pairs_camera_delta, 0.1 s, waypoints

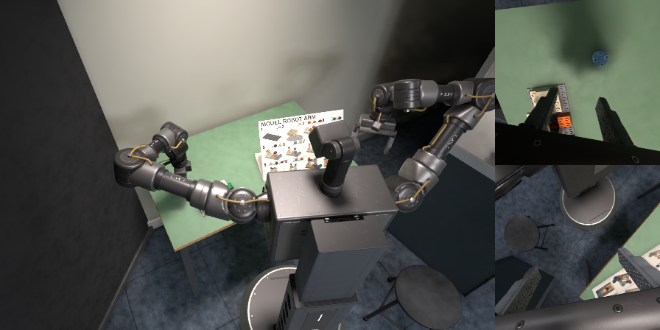R 436 -61 1184, -5 80 60, -98 -16 12, 110. L -282 71 1453, 0 65 76, -17 -75 64, 54. Base. Camera 2022, 1 -65 -76

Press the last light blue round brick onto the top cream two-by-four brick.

R: position x=+1 y=+1 z=+0 rotation rx=+0.0 ry=-0.4 rz=-0.3 | L: position x=-50 y=+21 z=+63 rotation rx=-0.1 ry=+10.6 rz=+13.2 | base forward=+0 left=+0 turn_left=+0.0
